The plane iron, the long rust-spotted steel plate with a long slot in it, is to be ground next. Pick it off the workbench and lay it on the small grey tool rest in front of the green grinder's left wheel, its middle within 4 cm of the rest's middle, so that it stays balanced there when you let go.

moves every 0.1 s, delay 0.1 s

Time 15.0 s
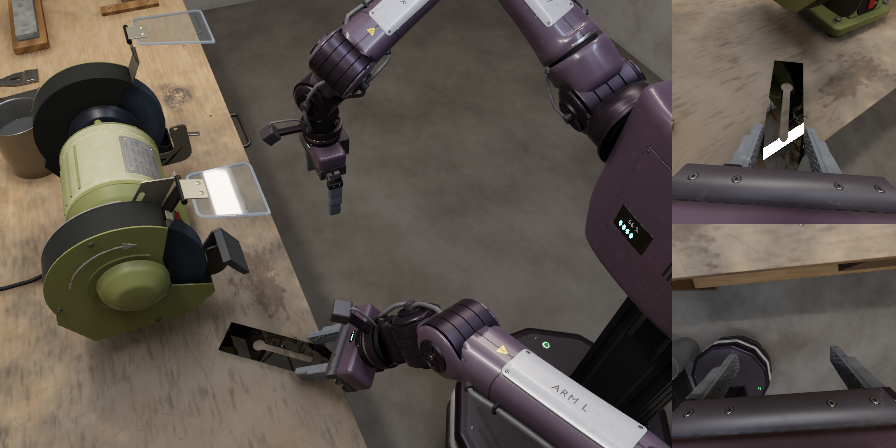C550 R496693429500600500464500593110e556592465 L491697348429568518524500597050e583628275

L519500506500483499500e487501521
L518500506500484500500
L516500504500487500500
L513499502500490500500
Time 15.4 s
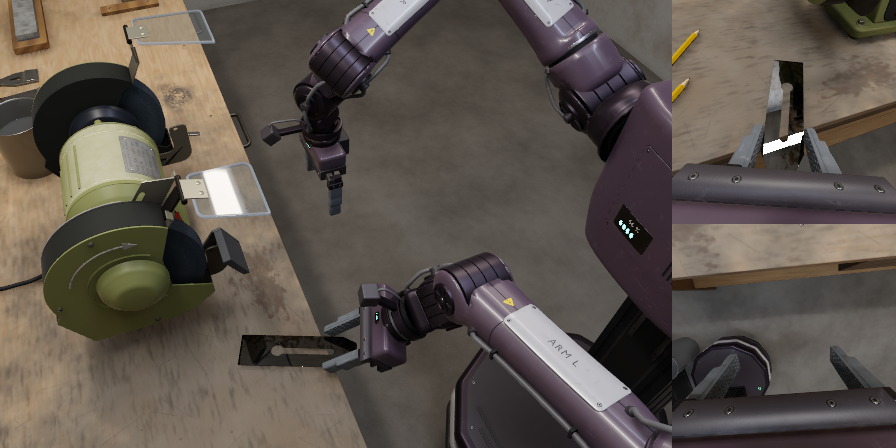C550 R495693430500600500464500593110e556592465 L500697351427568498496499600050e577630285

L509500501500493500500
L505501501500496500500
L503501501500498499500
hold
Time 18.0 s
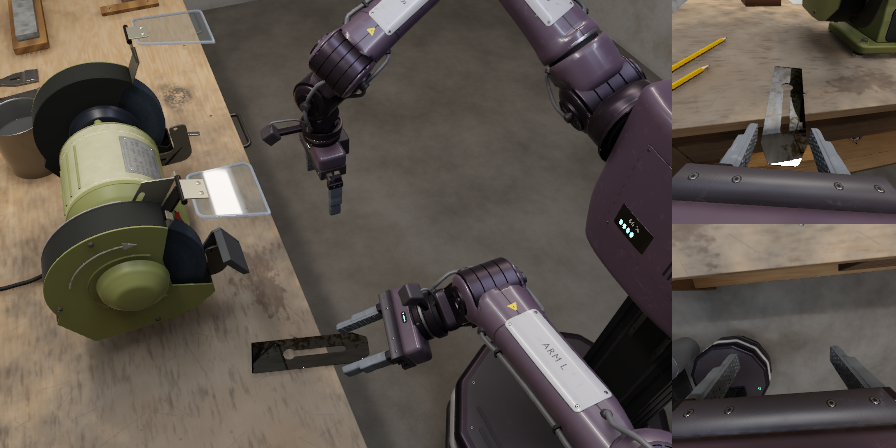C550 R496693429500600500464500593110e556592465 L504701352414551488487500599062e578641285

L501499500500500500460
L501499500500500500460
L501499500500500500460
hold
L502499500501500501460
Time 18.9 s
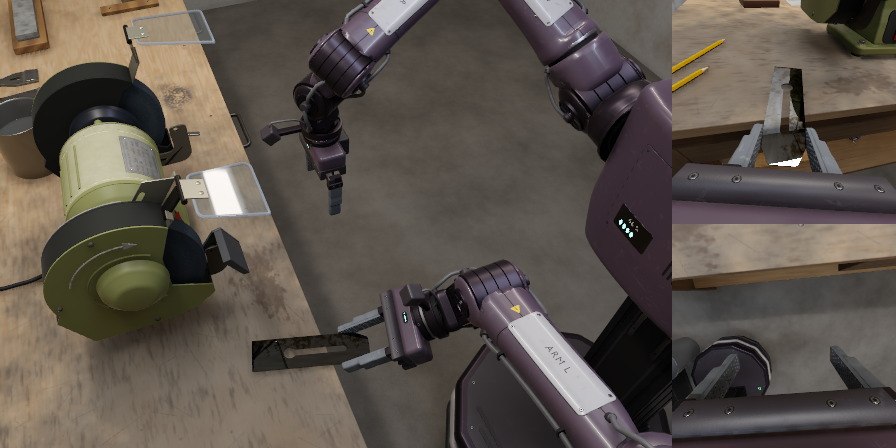C550 R495693430500600500464500593110e556592465 L504699352414551491489500599051e578641284

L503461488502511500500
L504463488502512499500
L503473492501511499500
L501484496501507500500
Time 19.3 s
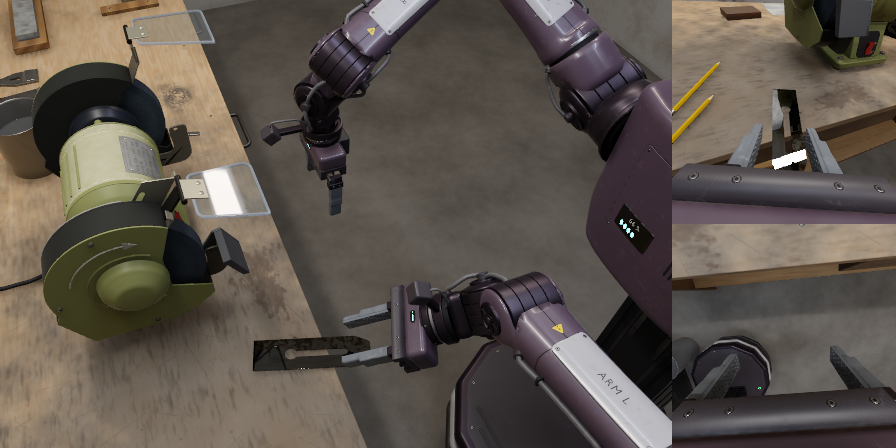C550 R496693429500600500464500593110e556592465 L505685347415552506505497600051e586631271

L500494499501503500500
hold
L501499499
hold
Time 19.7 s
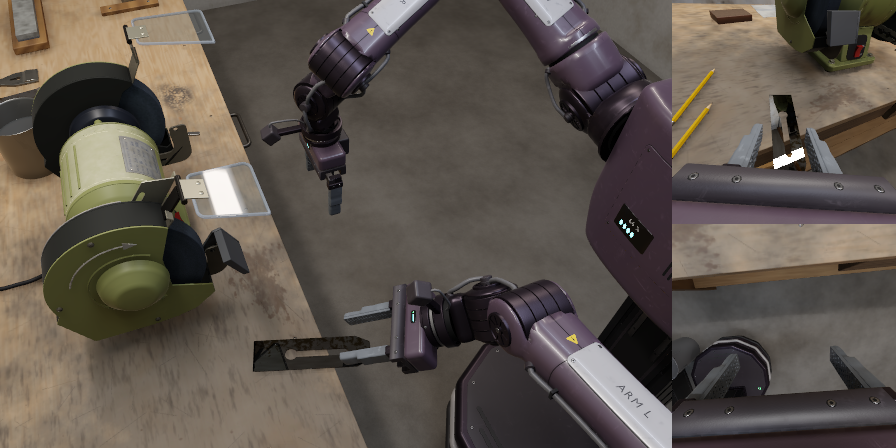C550 R495693430500600500464500593110e556592465 L505682347415552510510497599051e590628268

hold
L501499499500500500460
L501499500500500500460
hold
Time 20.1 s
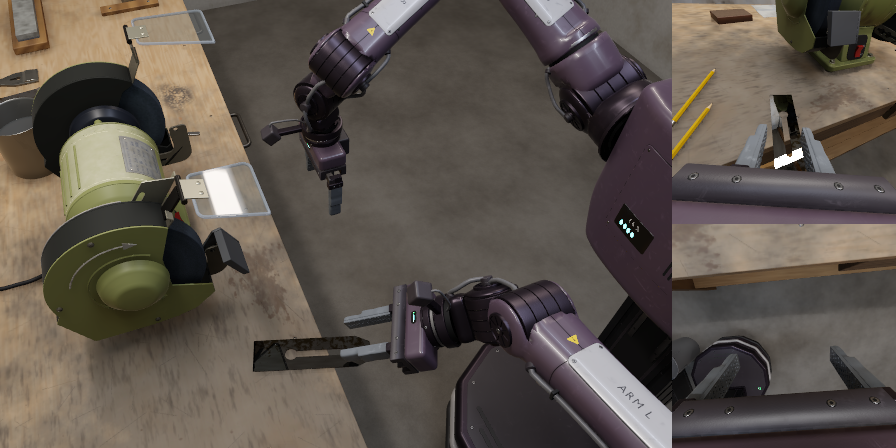C550 R496693429500600500464500593110e556592465 L505682347415552510510497599041e590628267

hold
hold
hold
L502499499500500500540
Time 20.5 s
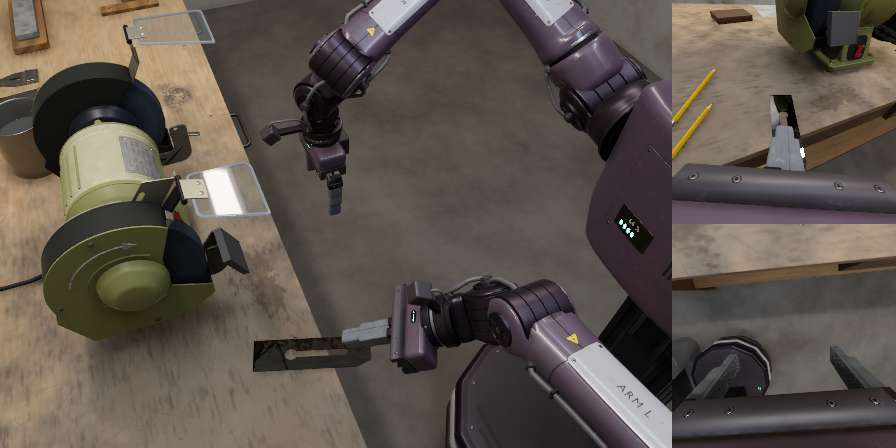C550 R496693429500600500464500593110e556592465 L505682347415552510510497599000e590628268

L502499499500500500540
L501499500500500500540
L501499500500500500540
L501499500500500500540
L501499499500500500540
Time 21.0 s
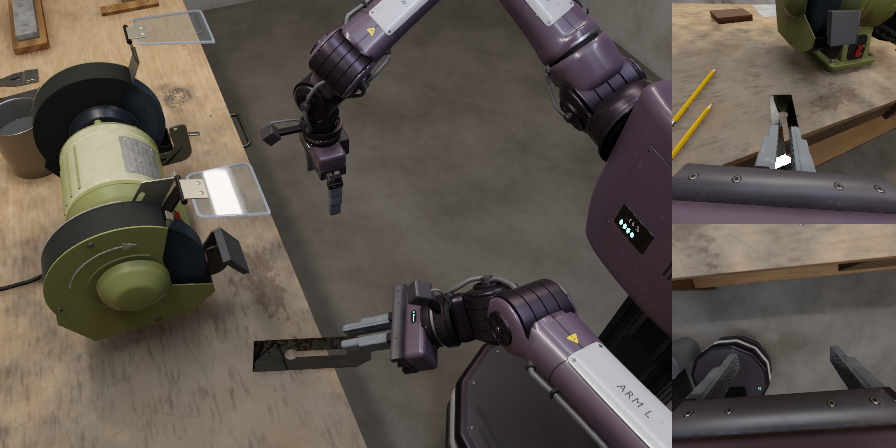C550 R496693429500600500464500593110e556592465 L505682347415552510510497599021e590628268

L501499499500500500529
hold
L502500500
L501505502500497501500e492501507
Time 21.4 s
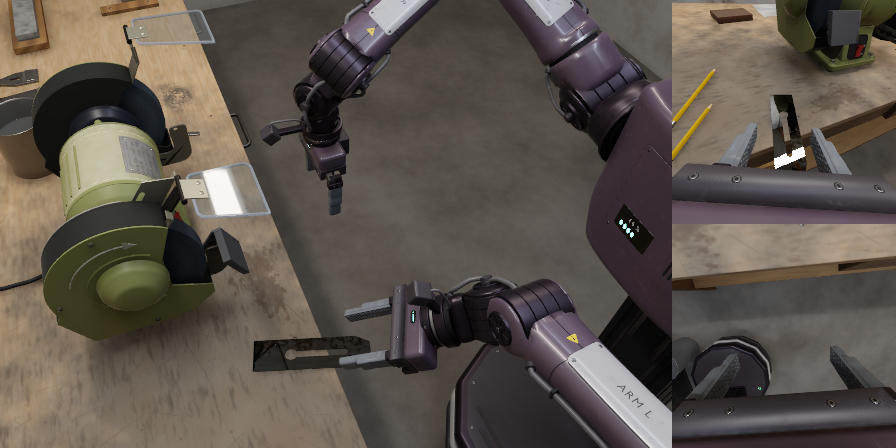C550 R496693429500600500464500593110e556592465 L505682346415552510510497599064e590628268

L500513505499493501500
L499520507498490501500
L500526508498488502500
L501527507499491502500e484521523
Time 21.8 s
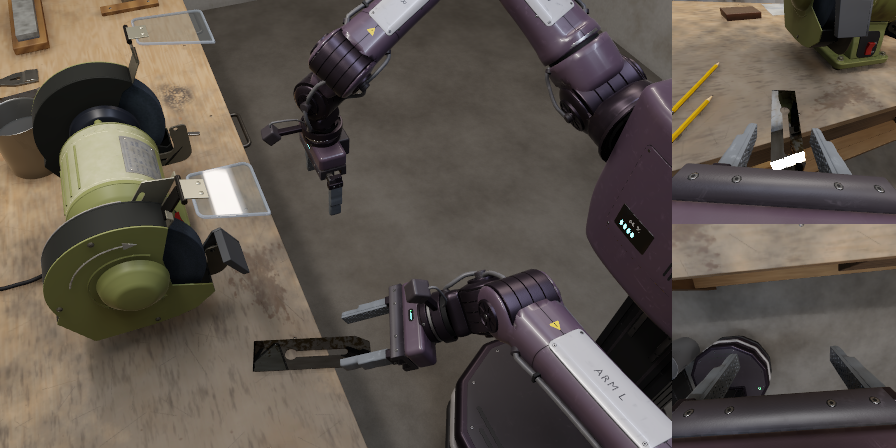C550 R496693429500600500464500593110e556592465 L505688348414552501500498600064e584632274

L501525504e493508514
L501518501e497501506
L501511499e498498502
L501505499e499498501
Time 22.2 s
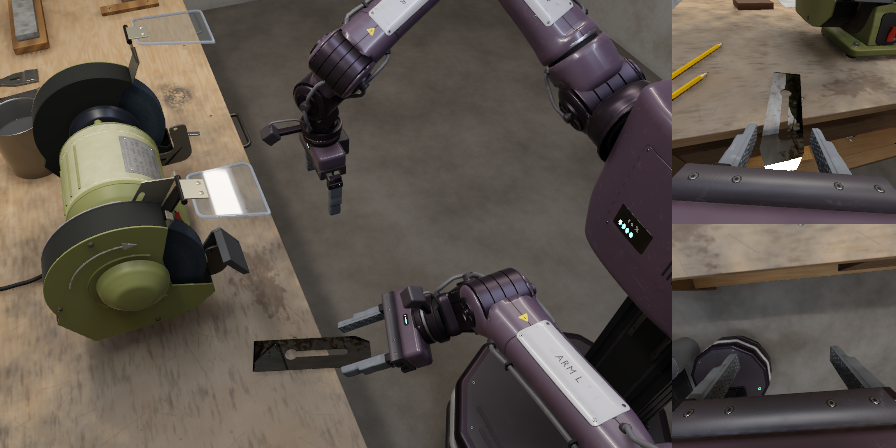C550 R496693429500600500464500593110e556592465 L504699351414550494492499600064e580638281

Le499498501
hold
L501499500500500500460
L501499500500500500460
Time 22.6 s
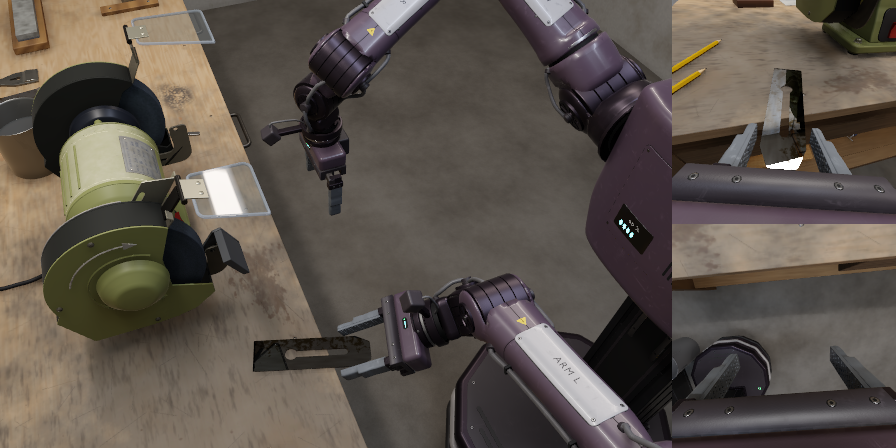C550 R496693429500600500464500593110e556592465 L504700351414550494493499600064e580637281

L502499499500500500460
L502499499500500500460
L501499500500500500490
L501499500500500500490
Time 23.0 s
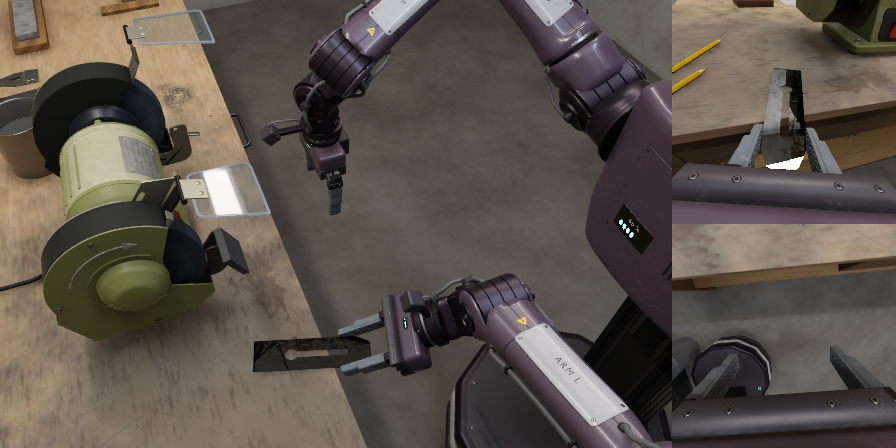C550 R496693429500600500464500593110e556592465 L504700351414550494493499600051e580637281

L501498500500500500490
L502491498500502500500
L502482496501505500500
L502470493501509499500e512472480
L504460491501511499500e519466476
